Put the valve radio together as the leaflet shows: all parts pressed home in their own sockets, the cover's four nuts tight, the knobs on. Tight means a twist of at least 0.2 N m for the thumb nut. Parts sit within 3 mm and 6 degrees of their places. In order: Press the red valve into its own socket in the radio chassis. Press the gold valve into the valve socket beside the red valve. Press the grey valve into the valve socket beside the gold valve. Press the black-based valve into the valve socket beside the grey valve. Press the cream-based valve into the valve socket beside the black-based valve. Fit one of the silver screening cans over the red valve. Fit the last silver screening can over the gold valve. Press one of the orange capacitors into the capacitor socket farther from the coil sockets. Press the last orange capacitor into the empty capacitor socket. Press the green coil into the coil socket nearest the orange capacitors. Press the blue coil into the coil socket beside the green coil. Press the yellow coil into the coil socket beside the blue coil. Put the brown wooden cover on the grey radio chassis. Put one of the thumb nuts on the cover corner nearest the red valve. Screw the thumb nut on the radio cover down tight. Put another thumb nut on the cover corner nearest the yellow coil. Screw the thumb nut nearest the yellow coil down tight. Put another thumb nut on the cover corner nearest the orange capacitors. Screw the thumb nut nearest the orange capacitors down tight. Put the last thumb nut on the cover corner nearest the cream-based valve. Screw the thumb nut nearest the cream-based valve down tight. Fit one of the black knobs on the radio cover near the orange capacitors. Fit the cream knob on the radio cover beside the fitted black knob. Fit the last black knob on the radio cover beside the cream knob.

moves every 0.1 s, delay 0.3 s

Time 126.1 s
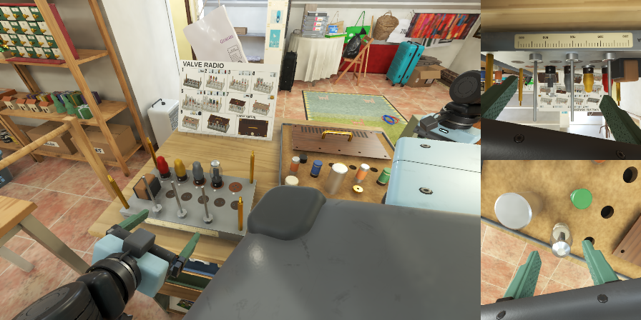C540 R628593356500600500453501588056e628530279 L463591308521545587408480533110e399557205 E445540

R499519500
R500515500
R500511499
hold
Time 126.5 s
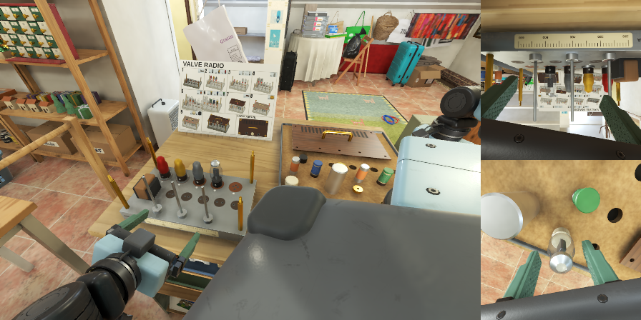C540 R628601355500600499453501588056e628534280 L463591308521545587408480533110e399557205 E445540

hold
hold
R500500500500500500494
hold
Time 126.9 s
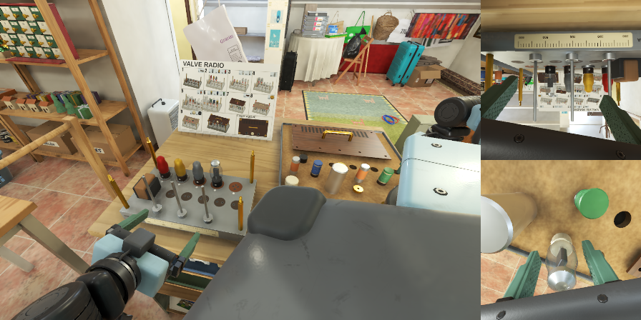C540 R628606355500600499453501588056e629536280 L463591308521545587408480533110e399557205 E445540

R500500500500500500494
R500500500500500500494
hold
R500500500500500500494
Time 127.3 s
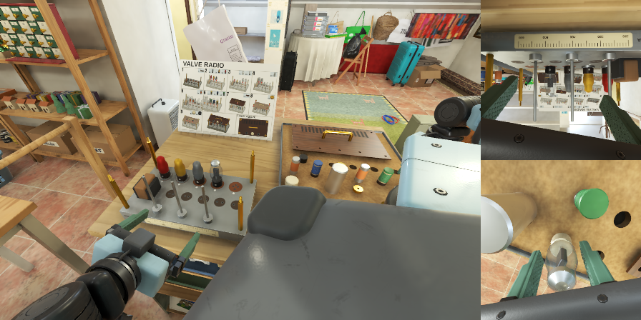C540 R628606355500600500453501588049e629536280 L463591308521545587408480533110e399557205 E445540

hold
R500500500500500500494
hold
R500500500500500500494
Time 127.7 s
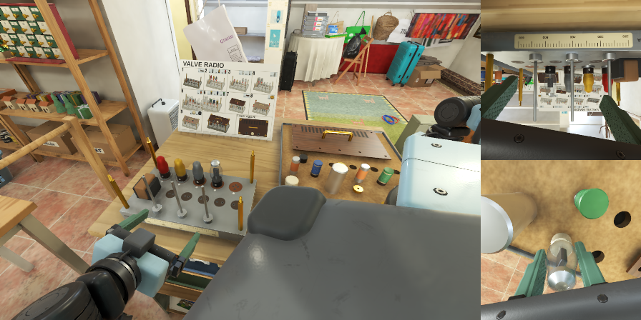C540 R628606355500600500453501588038e629536280 L463591308521545587408480533110e399557205 E445540

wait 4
R500495500
R501489500
R501483499
R500480500
R500477500
